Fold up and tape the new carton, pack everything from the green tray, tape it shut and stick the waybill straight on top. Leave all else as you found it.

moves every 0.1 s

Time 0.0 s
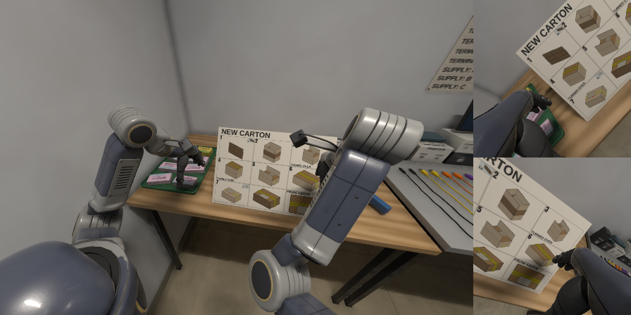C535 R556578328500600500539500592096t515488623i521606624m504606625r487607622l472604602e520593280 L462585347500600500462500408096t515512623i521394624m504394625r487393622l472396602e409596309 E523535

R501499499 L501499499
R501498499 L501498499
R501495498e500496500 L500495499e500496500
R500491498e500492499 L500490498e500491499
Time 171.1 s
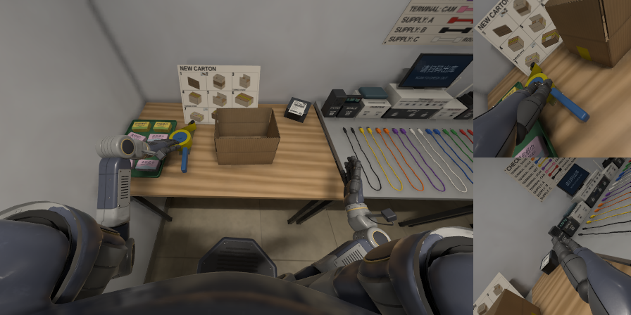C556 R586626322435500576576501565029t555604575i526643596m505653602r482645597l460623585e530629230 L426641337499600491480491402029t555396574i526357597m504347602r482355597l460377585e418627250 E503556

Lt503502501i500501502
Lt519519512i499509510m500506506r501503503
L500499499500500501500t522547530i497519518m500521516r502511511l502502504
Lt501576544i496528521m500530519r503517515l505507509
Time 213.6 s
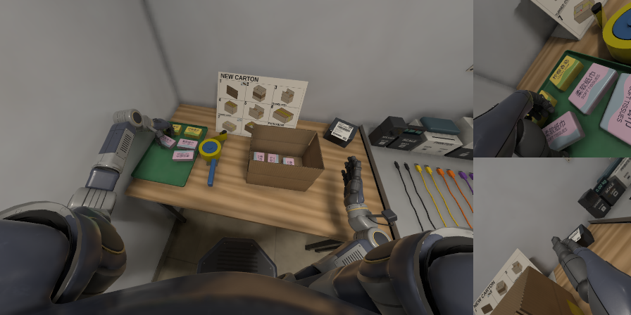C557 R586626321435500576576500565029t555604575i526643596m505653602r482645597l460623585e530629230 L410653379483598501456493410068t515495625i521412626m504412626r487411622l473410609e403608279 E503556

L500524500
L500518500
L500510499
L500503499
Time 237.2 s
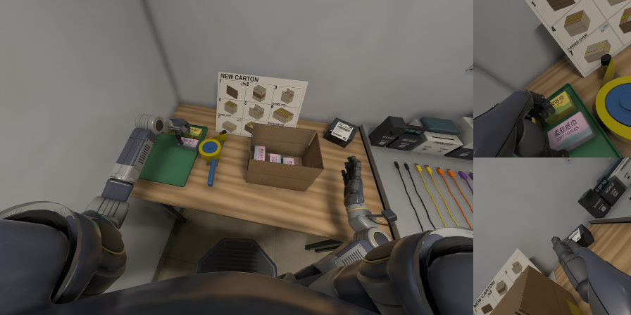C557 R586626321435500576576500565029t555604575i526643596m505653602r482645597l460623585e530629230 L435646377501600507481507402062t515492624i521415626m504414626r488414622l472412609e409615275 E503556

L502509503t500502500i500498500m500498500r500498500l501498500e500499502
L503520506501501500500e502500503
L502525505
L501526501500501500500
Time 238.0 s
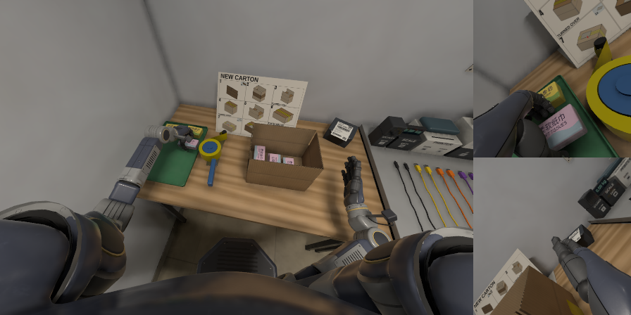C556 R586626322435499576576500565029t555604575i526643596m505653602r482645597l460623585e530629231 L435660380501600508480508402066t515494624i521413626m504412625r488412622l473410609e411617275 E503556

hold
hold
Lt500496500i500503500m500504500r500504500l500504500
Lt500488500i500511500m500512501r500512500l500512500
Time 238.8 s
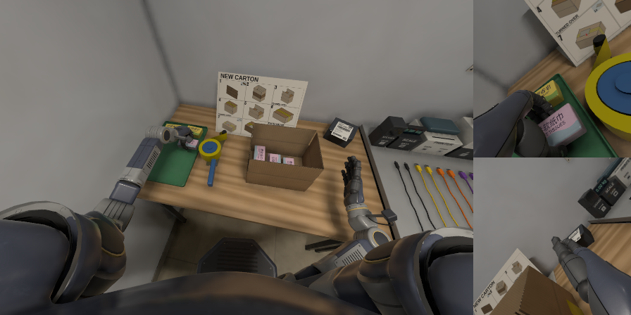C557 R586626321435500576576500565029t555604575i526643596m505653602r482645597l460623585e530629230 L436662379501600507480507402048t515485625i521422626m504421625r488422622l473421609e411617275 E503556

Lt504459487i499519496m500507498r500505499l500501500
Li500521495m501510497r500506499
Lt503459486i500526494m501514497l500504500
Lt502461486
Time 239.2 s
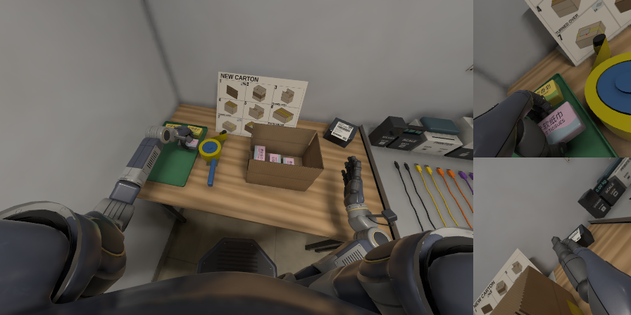C557 R586626321435500576576500565029t555604575i526643596m505653602r482645597l460623585e530629230 L436662379501600507480507402046t517482624i521421625m504421625r487422621l473424609e411617275 E503556

L500498499t501463488i499524495m500513498
L500496499t500467490i499520496m500511498
L500494500t500471492i499518497m500509498r500504500
L500489500t499475494i500515497m500508498
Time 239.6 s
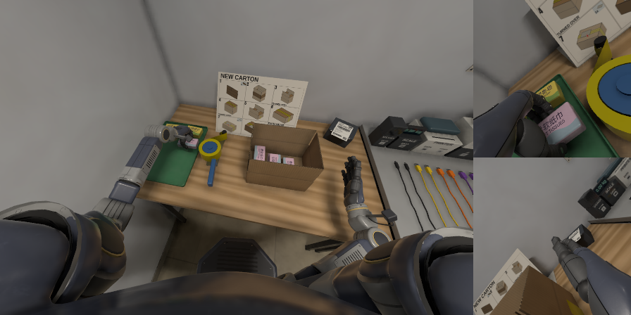C557 R586626321435500576576500565029t555604575i526643596m505653602r482645597l460623585e530629230 L435660379501600507480507402046t516483624i521421625m504422625r487422622l473425609e411617275 E503556

L500482500t498479495i500514498m501507498
L500471499t498481496i500512498m501506499
L501461499500501500500
L505453498500505500500t499477495i500513498e486484511
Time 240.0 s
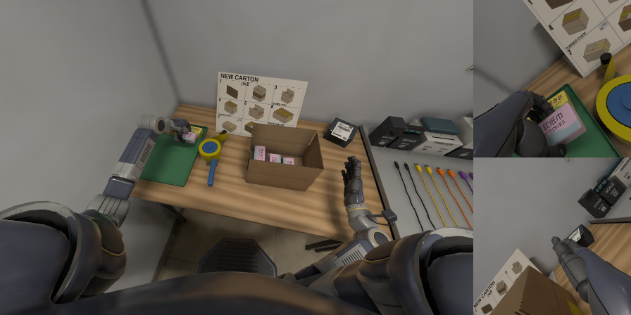C557 R586626321435500576576500565029t555604575i526643596m505653602r482645597l460623585e530629230 L436646379502600507478507403047t515484624i521422625m504422625r487422622l473426609e409614277 E503556

L511448496500511500500t500472493i500516497m500508498e484479515
L522445492499516500500t501468492i500518497m500509498r501505499e488477518
L535446489499520499500t502467491e493476522
L547452486499523499500e498477525
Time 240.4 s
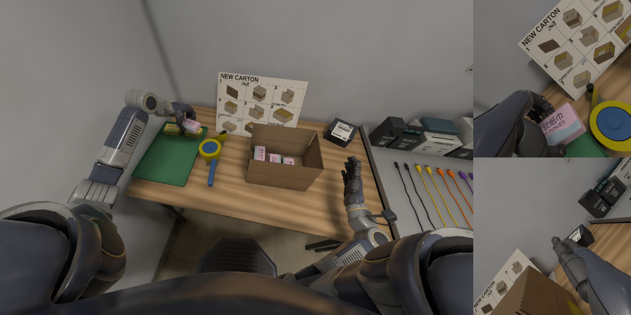C557 R586626321435500576576500565029t555604575i526643596m505653602r482645597l460623585e531629230 L448623376504600506454507411046t515484624i522423625m504422625r488422622l473426609e404605284 E503556

L558459482499524500500e505480527
L568468478500525500500t502469492i499517497e513483528
L574476476499525499500e520485529
L577484477499525499500t501471493i499516497m500508498r500504499e527487530
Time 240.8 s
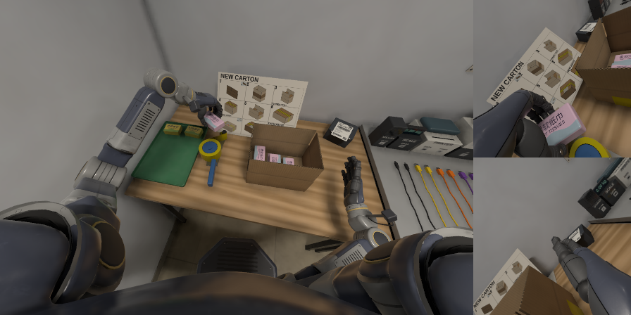C557 R586626321435500576576500565029t555604575i526643596m505653602r482645597l460623585e530629230 L478610367505600503424506435046t515484624i521422625m504422625r488422622l473426609e408597296 E503556

L578491478499526499500t501472493i499515497e533488530
L578496479499526499500t501473494m500507499e539488529
L576498480500525499500t501474494e543488526
L573499480500524499500e547488522
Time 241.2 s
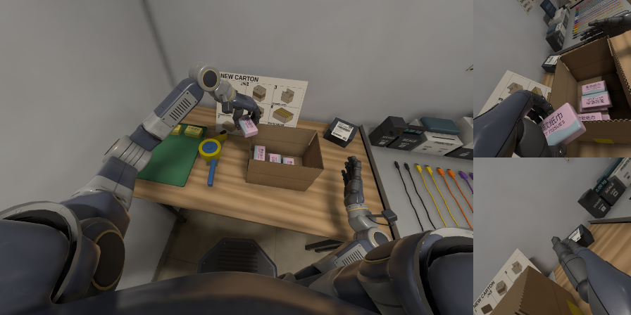C557 R586626321435500576576500565029t555604575i526643596m505653602r482645597l460623585e530629230 L512609358506600500405506469046t515484624i521422625m504422625r488422621l473426609e425591309 E503556

L570500480500523499500e550488518
L566500481500521499500i500514498e551487514
L561499482500520499500e552485510
L555498484500518499500e551485505
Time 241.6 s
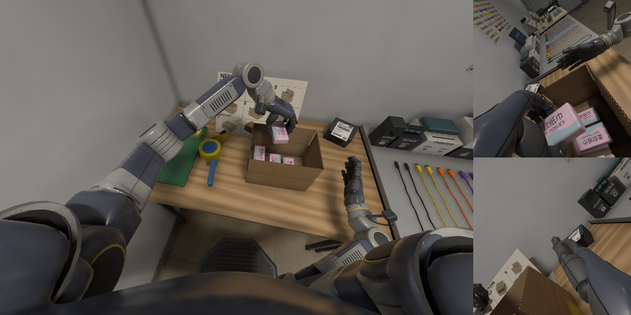C557 R586626321435500576576500565029t555604575i526643596m505653602r482645597l460623585e530629230 L541609351506600497400506502046t515484624i521422625m504422626r488422621l473426609e447585316 E503556

L550499486500515499500e549484501
L542500488500510499500e541486498
L533499490
L518498494501501499500
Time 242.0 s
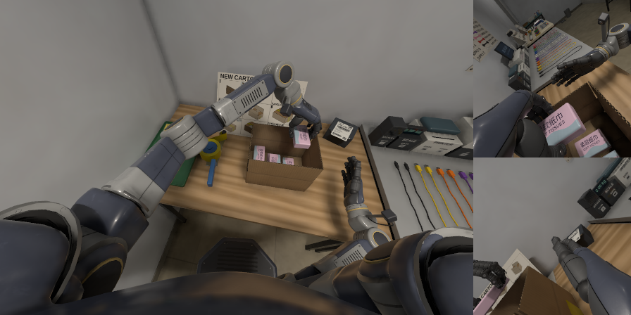C557 R586627321435500576576500565029t555604575i526643596m505653602r482645597l460623585e530629230 L558609346506600495401506514046t515484624i521422625m504422626r488422621l473426609e465579316 E503556

hold
L498499500
hold
hold
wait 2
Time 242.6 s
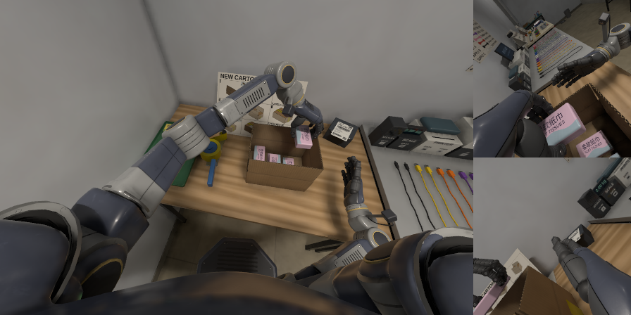C557 R586626321435500576576500565029t555604575i526643596m505653602r482645597l460623585e530629230 L559609346506600496401507514046t515484624i521422625m504422626r488422621l473426609e467578316 E503556

L498500499
hold
hold
hold
L499512499
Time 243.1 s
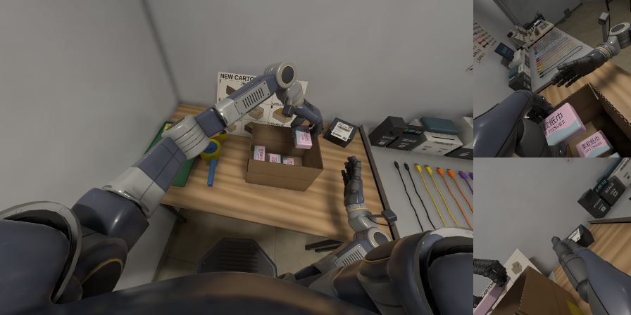C557 R586626321435500576576500565029t555604575i526643596m505653602r482645597l460623585e530629230 L558609346506600496401507514046t515484624i521422625m504422626r488422621l473426609e466579316 E503556

L500526499
L500540499
L500548499
L500554498e502521491
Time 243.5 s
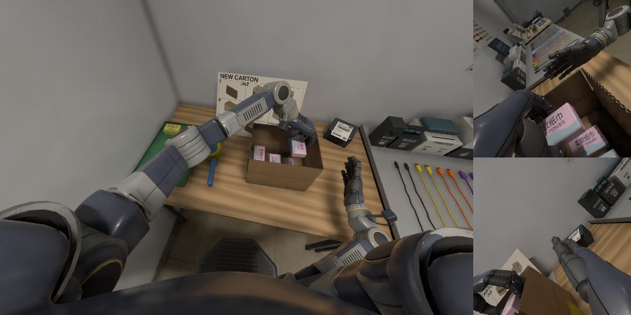C557 R586626321435500576576500565029t555604575i526643596m505653602r482645597l460623585e530629230 L559625346506600496401507514046t515484624i521422625m504422626r488422621l473426609e467587313 E503556

L501555497500500500500e505518490
L501548498e508515490
L502539499e510511491
L501529500e508507493
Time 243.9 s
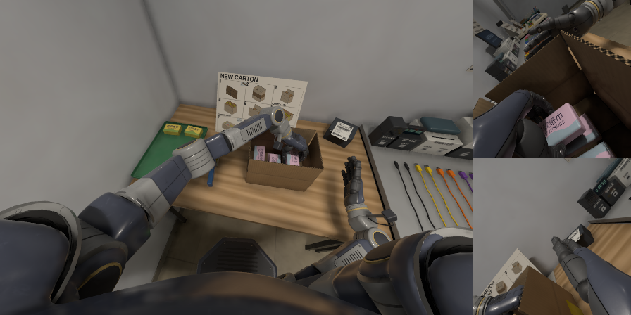C557 R586626321435500576576500565029t555604575i526643596m505653602r482645597l460623585e530629230 L560647346506600495401507514046t515484624i521422625m504422626r488422621l473426609e470593309 E503556

L500521499
L499513499
L498508499
L498504499
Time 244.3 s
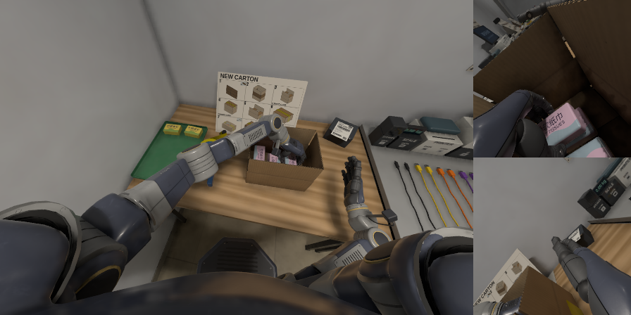C557 R586626321435500576576500565029t555604575i526643596m505653602r482645597l460623585e530629230 L560654346506600496401507514046t515484624i521422625m504422626r488422621l473426609e472595307 E503556

hold
hold
Lt501481497i500511499m500505499r500502500
Lt500494500i500504500m500502500r500501500
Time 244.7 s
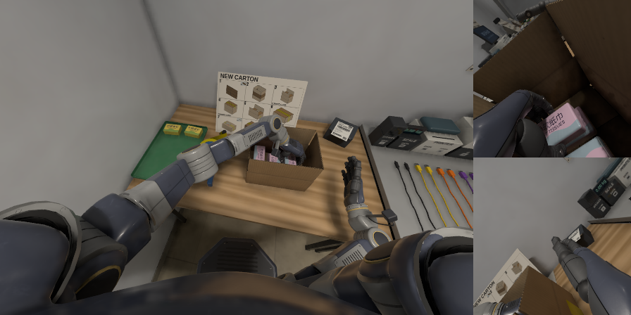C557 R586626321435500576576500565029t555604575i526643596m505653602r482645597l460623585e530629230 L560654346506600496401507514047t515484624i521422626m504422626r488422621l473426609e472595307 E503556

Lt500501500i500499500m500499500r500499500l500499500
Lt500502500i500498500m500498500r500498500l500497500
Lt500502500i500496500m500496500r500496500l500496500
Lt500504500i500496500m500496500r500495500l500496500
Lt500508500i500493500m500494500r500494500l500491500
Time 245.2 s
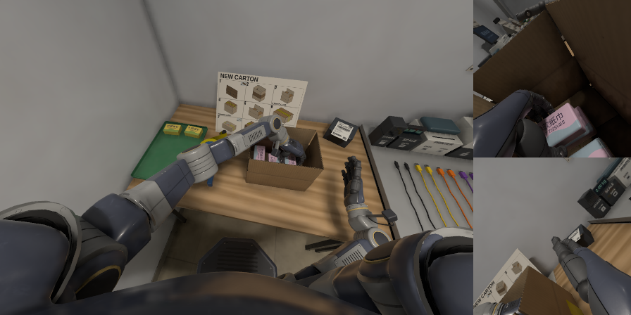C557 R586626321435500576576500565029t555604575i526643596m505653602r482645597l460623585e530629230 L560654346506600496401507514054t515487625i521418626m504418626r488418621l473422609e472595307 E503556

Lt500506500i500497500m500496500r500496500l500493500
Lt500503500
Ll500497500
L499498499t500499500
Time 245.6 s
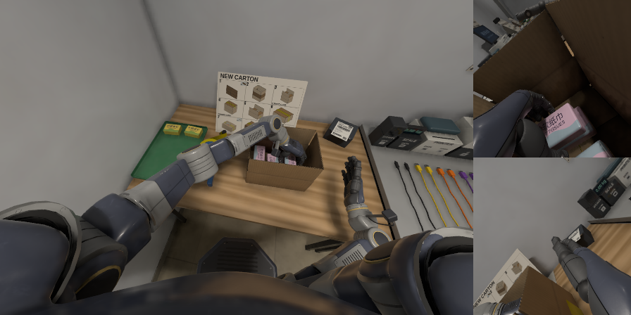C557 R586626321435500576576500565029t555604575i526643596m505653602r482645597l460623585e530629230 L560654346506600496401507514063t515493625i521415626m504414626r488414621l473413609e472595307 E503556

L499496499l500498500
L499492499
L499481500
L498469500
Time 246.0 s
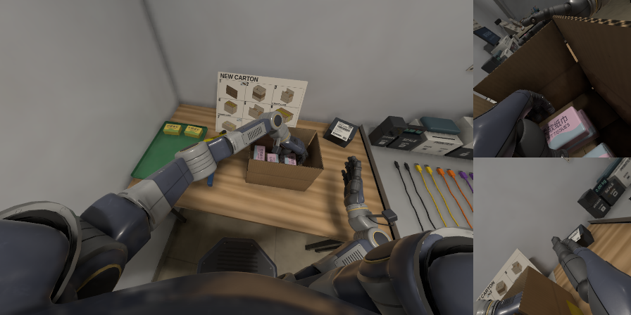C557 R586626321435500576576500565029t555604575i526643596m505653602r482645597l460623585e530629230 L560649346506600496401507514062t515492625i521415626m504414626r488414621l473412609e471594308 E503556

L498458500
L498450501
L498445500e494478512
L497444500e495475512
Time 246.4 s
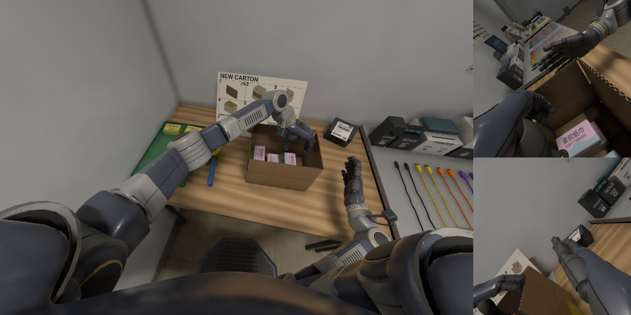C557 R586626321435500576576500565029t555604575i526643596m505653602r482645597l460623585e530629230 L559627347506600496401507514062t515492625i521415626m504414626r488414621l473412609e467588312 E503556

L496448499
L494455499
L485471503500499500500
L473486509500497500500
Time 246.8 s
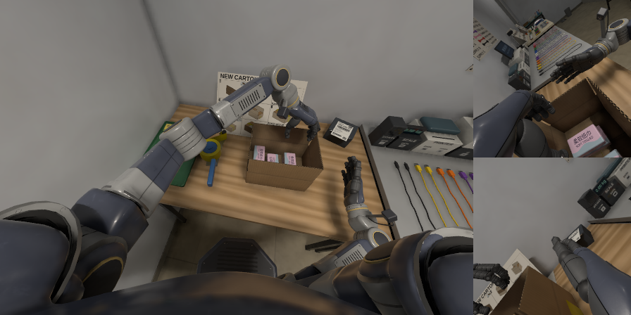C557 R586626321435499576576500565029t555604575i526643596m505653602r482645597l460623585e530629230 L554611348506600496401507513062t515492625i521415626m504414626r488414621l473412609e464580316 E503556

L462495515499492500500
L455499518499487501500e461507503
L449500520500483501500
L444498521500481501500
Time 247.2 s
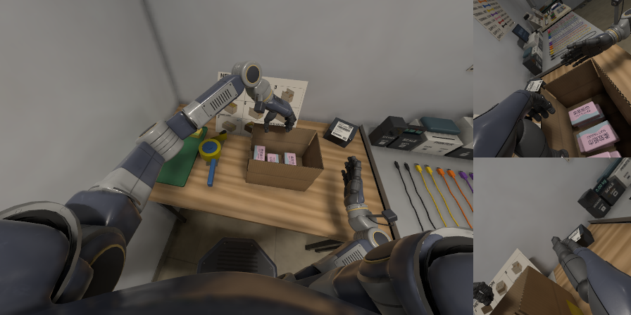C557 R586626321435500576576500565029t555604575i526643596m505653602r482645597l460623585e530629230 L534610356506600497401506491062t515492625i521415626m504414626r488414621l473412609e448584316 E503556

L440499524500479501500
L437500528500478502500e458506491
L434501530499477502500e460503490
L433500531499476502500e463503488
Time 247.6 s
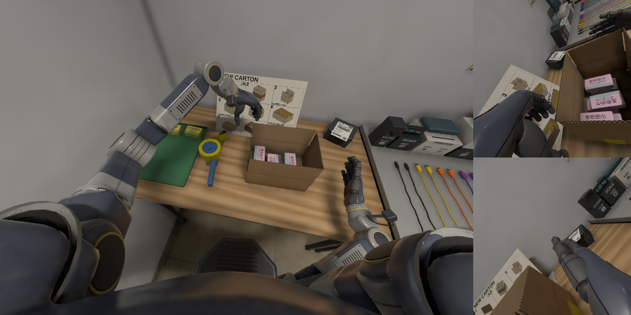C557 R586626321435500576576500565029t555604575i526643596m505653602r482645597l460623585e530629230 L505610369505600498410504458062t515492625i521415626m504414626r488414621l473412609e429588312 E503556

L431501530500476502500e466503487
L429502530500476502500e469502486
L429505530500475501500e474501487
L431508530500475501500e478501487
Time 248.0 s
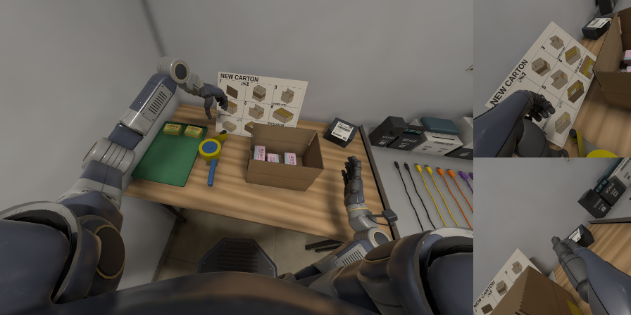C557 R586626321435500576576500565029t555604575i526643596m505653602r482645597l460623585e530629230 L474612383504600500432502427062t515492625i521415626m504414626r488414621l473412609e415589306 E503556

L434514529500476502500e483501489
L439520528500477502500
L447528524500478502500
L455535520500479502500
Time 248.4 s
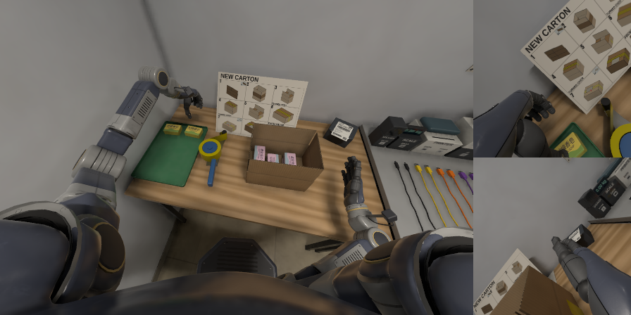C557 R586626321435500576576500565029t555604575i526643596m505653602r482645597l460623585e530629230 L448623394502600500461500408062t515492625i521415626m504414626r488414621l473412609e409591301 E503556

L466542515500483502500
L477545510501487502500e504513494
L489544505501493501500e505513495
L497539501
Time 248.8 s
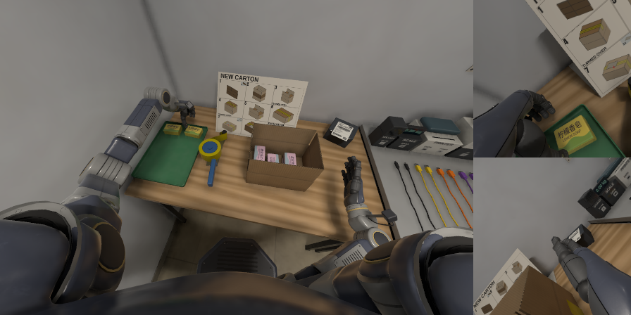C557 R586626321435500576576500565029t555604575i526643596m505653602r482645597l460623585e530629230 L439642398501600500477500403062t515492625i521415626m504414626r488414621l473412609e411596299 E503556

L501523499
L501507499
hold
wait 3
L501498500
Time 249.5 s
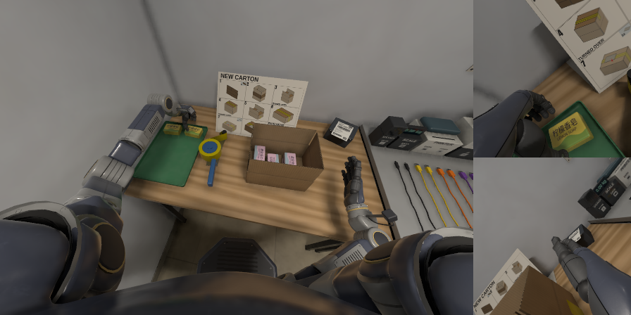C557 R586626321435500576576500565029t555604575i526643596m505653602r482645597l460623585e530629230 L439646398500600500476500403062t515492625i521415626m504414626r488414621l473412609e412599298 E503556

L502498500
hold
hold
hold
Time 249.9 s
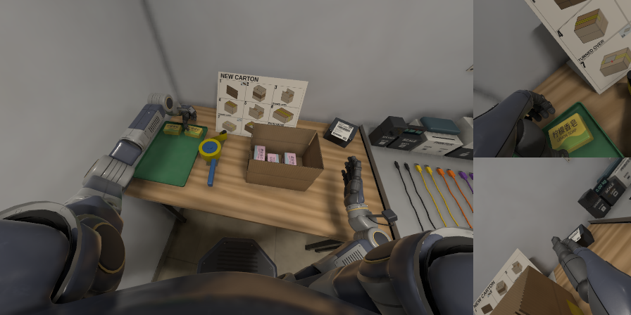C557 R586626321435500576576500565029t555604575i526643596m505653602r482645597l460623585e530629230 L439645398500600500476500403062t515492625i521415626m504414626r488414621l473412609e412598298 E503556

L500510501t500503500i500496500m500497500r500496500l500499500
L500520503500501500500
L501526502r500497500l500499500
L501525500l500498499
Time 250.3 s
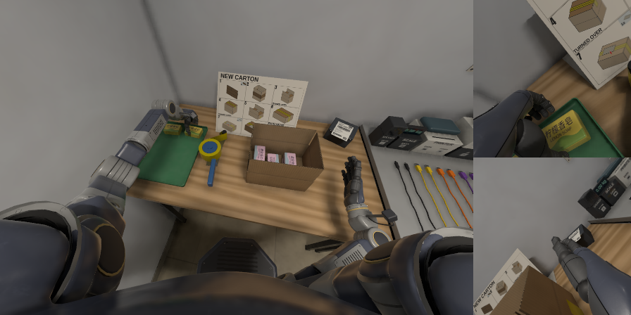C557 R586626321435500576576500565029t555604575i526643596m505653602r482645597l460623585e530629230 L439655400500600500475500403068t515494625i521411626m503412626r488411621l473411609e415600299 E503556

L500522498
L500517498
L499509499l500501501
hold
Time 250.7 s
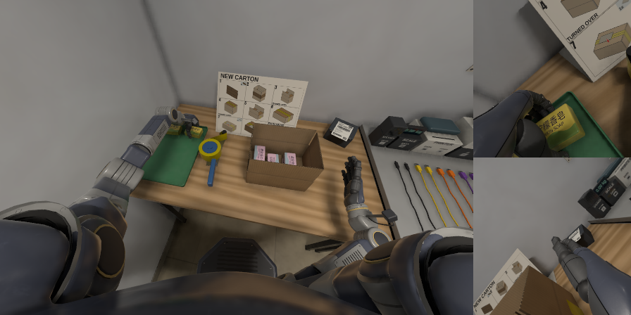C557 R586626321435500576576500565029t555604575i526643596m505653602r482645597l460623585e530629230 L439661400500600500475500403068t515495625i521411626m504413626r488411621l473410609e417602299 E503556

L500500499m500498500l500501501
Ll500499500
Lt500497500i500502500m500504500r500504500l500503500
Lt500489500i500510500m500512500r500512500l500511500
Lr500512500l500511500
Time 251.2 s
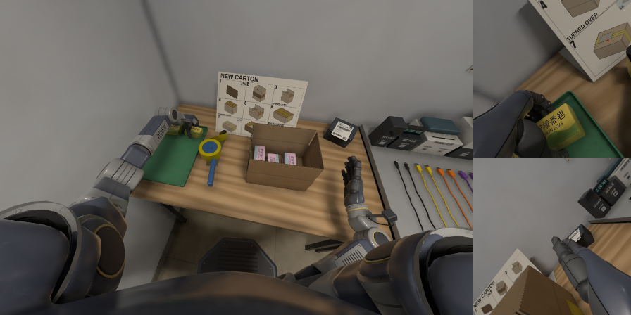C557 R586626321435500576576500565029t555604575i526643596m505653602r482645597l460623585e530629230 L439661399500600500475500403061t515491625i521414626m504417626r488415621l473415610e417602298 E503556

Lt500490500i500510500m500505500r500505500l499503500
Lt501495499i500500499m500501499r500502500l499500500
Lt502478496i500507499m500505498r500503500
Lt503463490i499515497m501510497r500505499
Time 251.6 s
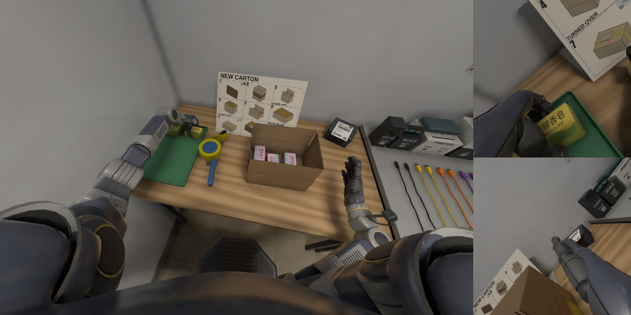C557 R586626321435500576576500565029t555604575i526643596m505653602r482645597l460623585e530629230 L439661399500600500475500403051t516486624i521420625m504420625r487421622l472420609e417602298 E503556

Lt502461489i499519497m501512497r500506499
Lt502459487i499524495m501517496l500502500
Lt501460487m501518496r501506499l500506500
Lt501462488i500523495m501517496
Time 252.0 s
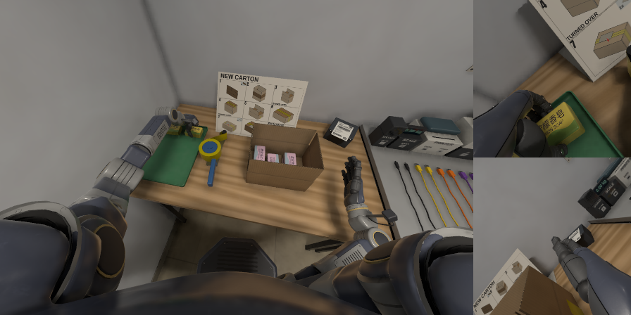C557 R586626321435500576576500565029t555604575i526643596m505653602r482645597l460623585e530629230 L439661399500600500475500403049t517484624i520421625m504421625r487421621l472422609e417602298 E503556

L501496499t500466491i500519497m500514497l500501500
L500493499t498471493i500515498m500511498r500504500l501501500
L500487499t497476495i500512499m500509499r500503500
L500481499t497481496i500509499m501508499r500502500l501500500
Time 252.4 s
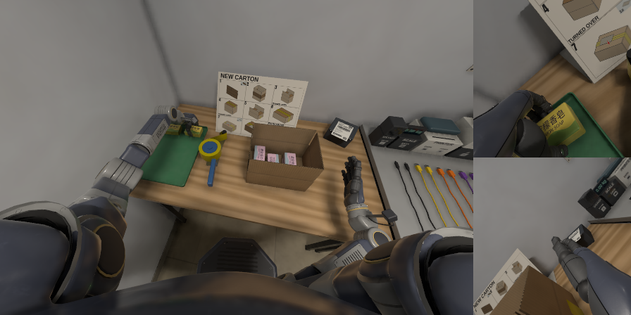C557 R586626321435500576576500565029t555604575i526643596m505653602r482645597l460623585e530629230 L439658399500600500475500403049t516485625i521421625m503422626r487422622l473423609e416602298 E503556

L501472499t496484497i500507499e491490502
L502463498500502500500t497486498i500506499m501507498
L506455495499507501500t498482497i500508499m500508498l499500500
L512449492499513501500t499473495i500511499m500510498
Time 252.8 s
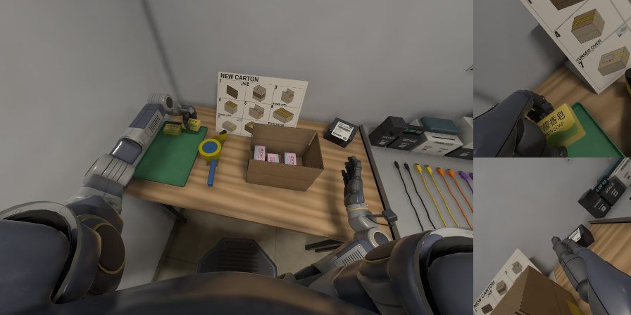C557 R586626321435500576576500565029t555604575i526643596m505653602r482645597l460623585e530629230 L440643399500600500471500404050t514487624i521422625m504422625r487422622l473422609e412597299 E503556

L521447487498519502500t500468493i500514498m500511498r501504500
L529448482497523502500t501467492l500501500
L541452477497525502500e502477514
L551457473497526503500t501469493r500504499e507479514
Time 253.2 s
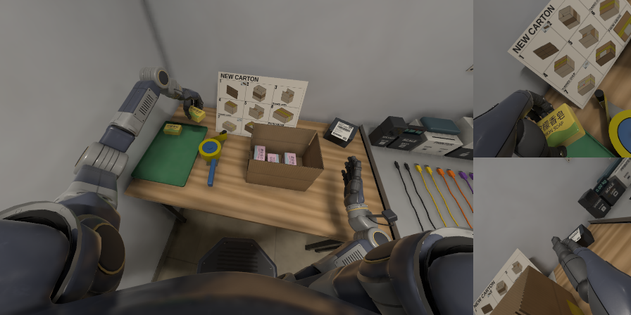C557 R586626321435500576576500565029t555604575i526643596m505653602r482645597l460623585e530629230 L453621392496600497442496419049t514486624i521422625m503422626r488422622l472422609e411589303 E503556

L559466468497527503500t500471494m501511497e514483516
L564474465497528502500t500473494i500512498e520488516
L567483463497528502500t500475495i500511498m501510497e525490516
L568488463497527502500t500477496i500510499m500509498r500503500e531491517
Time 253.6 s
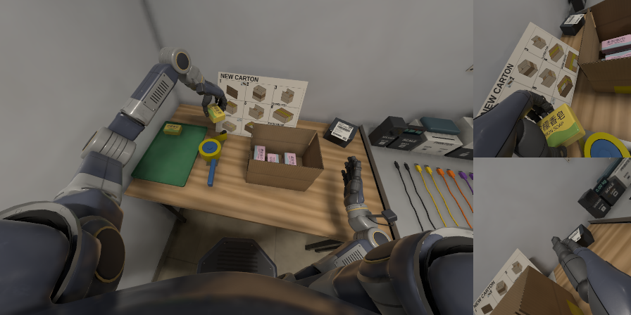C557 R586626321435500576576500565029t555604575i526643596m505653602r482645597l460623585e530629230 L479610378490599496414490449049t514486624i521422625m504422626r488422621l472422609e418583310 E503556

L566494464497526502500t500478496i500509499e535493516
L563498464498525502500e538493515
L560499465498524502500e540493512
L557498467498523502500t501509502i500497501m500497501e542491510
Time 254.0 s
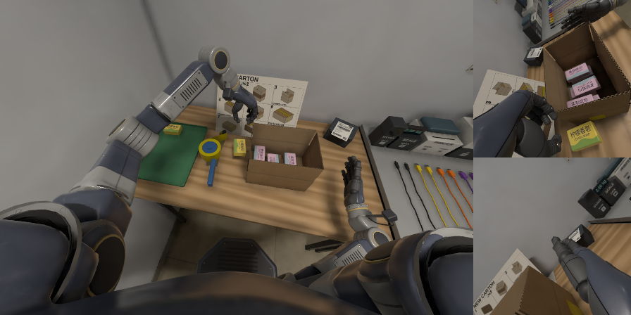C557 R586626321435500576576500565029t555604575i526643596m505653602r482645597l460623585e530629230 L508608363485599498402485486021t514467621i521430624m504430624r488424622l472423609e434580317 E503556

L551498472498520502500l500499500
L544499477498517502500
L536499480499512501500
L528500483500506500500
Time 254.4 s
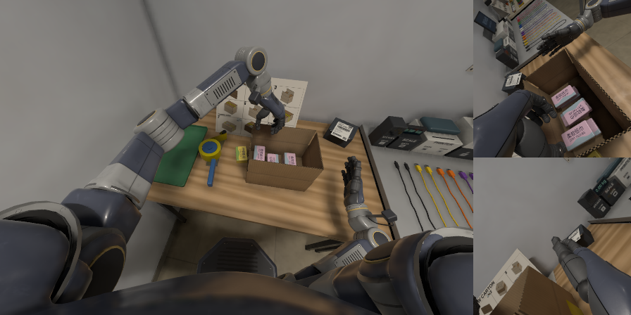C557 R586626321435500576576500565029t555604575i526643596m505653602r482645597l460623585e530629230 L527608352482598499402482512041t515481625i521425626m504425625r488425622l472422609e451576319 E503556

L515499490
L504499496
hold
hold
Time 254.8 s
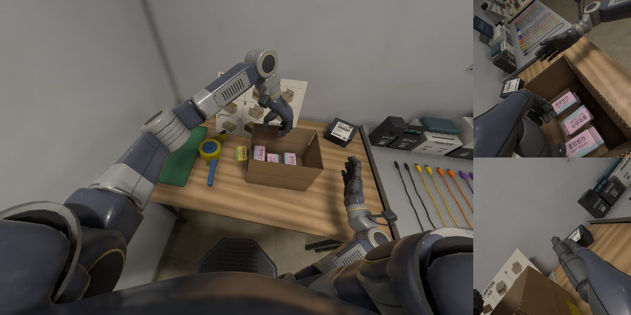C557 R586626321435500576576500565029t555604575i526643596m505653602r482645597l460623585e530629230 L532608350482598500403482514042t515482625i521425626m504425625r488425622l472422609e454576319 E503556

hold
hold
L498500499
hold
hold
